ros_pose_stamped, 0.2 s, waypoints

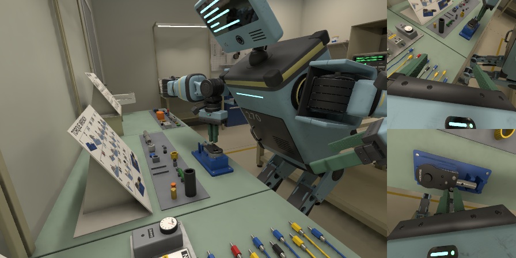R 311 -46 93, 0 -1 -100, 45 -90 1, 10. L 274 405 195, 34 -75 -58, -91 -41 0, 110. Base. Camera 631 651 368, -31 -91 -28, -94 34 -6
right_pose: {position: {x: 0.3112, y: -0.0456, z: 0.0934}, orientation: {x: 0.973, y: 0.229, z: 0.000, w: 0.004}}
right_gripper: {position: 0.0103}
left_pose: {position: {x: 0.2743, y: 0.4054, z: 0.1951}, orientation: {x: 0.744, y: -0.484, z: 0.388, w: 0.249}}
left_gripper: {position: 0.1100}
base: {forward: 0.0000, left: 0.0000, turn_left: 0.000}

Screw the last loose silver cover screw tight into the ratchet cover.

right_pose: {position: {x: 0.3122, y: -0.0459, z: 0.0934}, orientation: {x: 0.917, y: 0.399, z: 0.001, w: 0.004}}
left_pose: {position: {x: 0.2741, y: 0.4057, z: 0.1950}, orientation: {x: 0.744, y: -0.484, z: 0.388, w: 0.249}}
base: {forward: 0.0000, left: -0.0001, turn_left: 0.000}
